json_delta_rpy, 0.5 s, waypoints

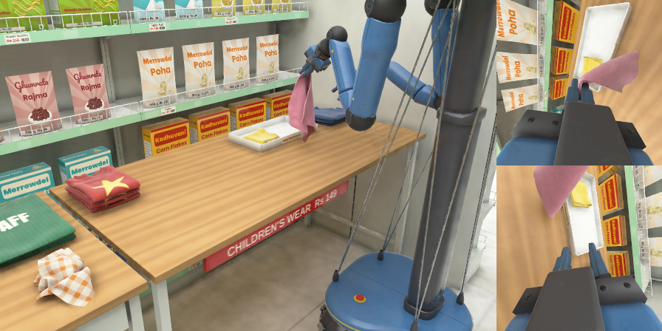R 440 -150 1015, 66 39 -65, 71 -2 71, 36. L 480 50 1133, 71 -13 -69, -70 0 -72, 7. Base. Camera -518 1423 1454, 64 -66 -40, -72 -69 -1

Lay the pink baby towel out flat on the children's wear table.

{"right": {"position": {"x": -1.6, "y": 1.6, "z": -3.6}, "rotation": {"roll": 0.6, "pitch": 0.1, "yaw": 0.7}}, "left": {"position": {"x": 0.8, "y": 1.6, "z": 1.8}, "rotation": {"roll": 1.3, "pitch": 0.6, "yaw": 0.1}}, "base": {"forward": 0.0, "left": -0.2, "turn_left": 0.0}}
